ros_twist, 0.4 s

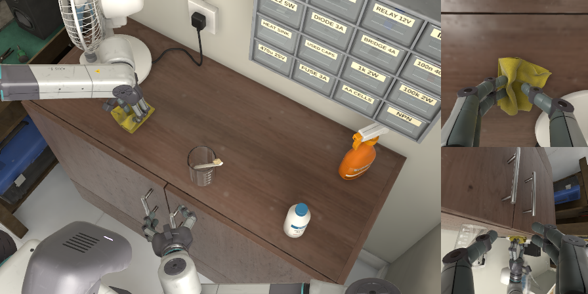R 406 111 826, 57 59 -57, -77 63 -13, 55, tips 0 -37 145, 12 36 146, -12 36 147. L 597 364 831, 0 1 -100, 5 100 1, 21, tips 0 20 145, 12 -19 147, -12 -18 147. Camera 118 -215 1950, 41 25 -88, 53 -85 1

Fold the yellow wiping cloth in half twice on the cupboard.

right_twist: {linear: {x: 0.000, y: 0.000, z: 0.000}, angular: {x: 0.00, y: 0.00, z: 0.00}}
right_gripper: {position: 0.056}
right_thumb: {thumb_x: 0.000, thumb_y: 0.000, thumb_z: 0.000}
right_index: {index_x: 0.000, index_y: 0.000, index_z: 0.000}
right_middle: {middle_x: 0.000, middle_y: 0.000, middle_z: 0.000}
left_twist: {linear: {x: 0.001, y: 0.006, z: 0.000}, angular: {x: -0.06, y: 0.01, z: 0.00}}
left_gripper: {position: 0.050}
left_thumb: {thumb_x: 0.000, thumb_y: 0.033, thumb_z: 0.000}
left_index: {index_x: 0.000, index_y: -0.032, index_z: 0.001}
left_middle: {middle_x: 0.000, middle_y: -0.032, middle_z: 0.000}
